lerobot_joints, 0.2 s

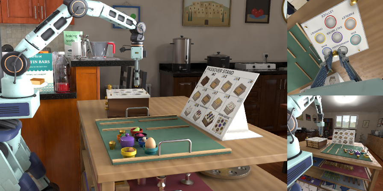R joints -1 41 24 71 -16 72 -141, 600 154 180, -1 0 -100, 23 97 0, 23. Torso joints 376. Base. Camera 283 -1373 376, 22 96 -17, 97 -23 1
{"j1.pos": -0.8, "j2.pos": 41.0, "j3.pos": 24.5, "j4.pos": 71.3, "j5.pos": -16.4, "j6.pos": 71.7, "j7.pos": -141.3, "grip.pos": 17, "t1.pos": 376.3, "forward.pos": 0.0, "left.pos": 0.0, "turn_left.pos": 0.0}

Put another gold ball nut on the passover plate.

{"j1.pos": -6.5, "j2.pos": 47.9, "j3.pos": 25.6, "j4.pos": 60.0, "j5.pos": -19.0, "j6.pos": 75.7, "j7.pos": -144.3, "grip.pos": 0, "t1.pos": 376.3, "forward.pos": 0.0, "left.pos": 0.0, "turn_left.pos": 0.0}
